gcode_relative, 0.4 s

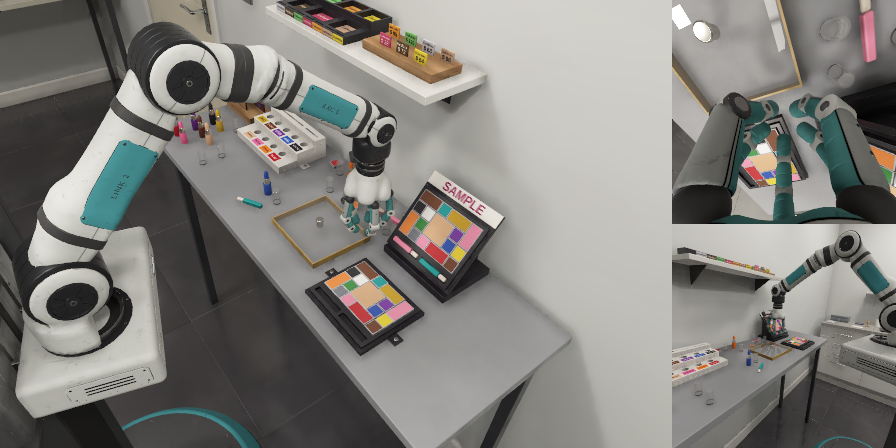R 621 151 82, -3 0 -100, 54 -84 -1, 31, tips 0 -23 147, 22 -7 147, 14 19 146, -14 19 146, -23 -8 146. Base. Camera 278 -606 826, 25 70 -67, 94 -34 0

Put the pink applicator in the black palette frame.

G91 G1 X4.7 Y91.9 Z-8.6 A-0.5 B1.1 C6.5 S30.1
M100 (thumb) 0.0 -1.2 1.3
M100 (index) 3.6 -0.9 2.1
M100 (middle) 1.4 2.3 2.0
M100 (ring) -1.6 2.4 2.0
M100 (little) -1.0 -0.4 2.5
